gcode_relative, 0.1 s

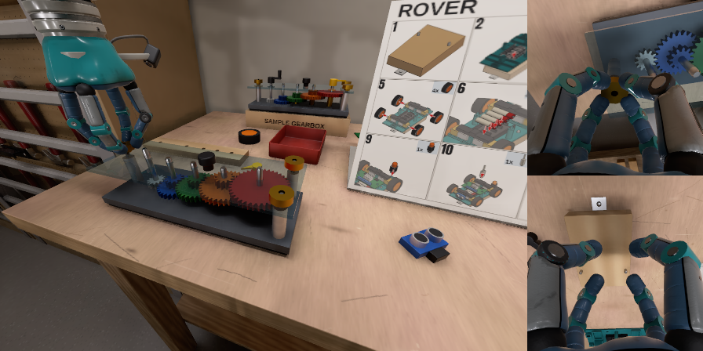R 406 -562 139, 0 0 -100, 62 78 0, 37, tips 0 -25 123, 26 0 123, 0 25 123, -25 0 123. L 302 342 87, 1 -1 -100, 68 -74 1, 18, tips 0 14 123, 15 0 123, 0 -17 123, -16 0 123. Base. Head 26 33. Camera 157 39 198, 75 37 -55, 44 -90 0

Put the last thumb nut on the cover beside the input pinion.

T1 G91 G1 X0.0 Y0.0 Z0.0 A0.0 B0.0 C0.0 S37.1
T2 G91 G1 X-0.4 Y-0.3 Z0.1 A0.0 B0.0 C-2.2 S3.4
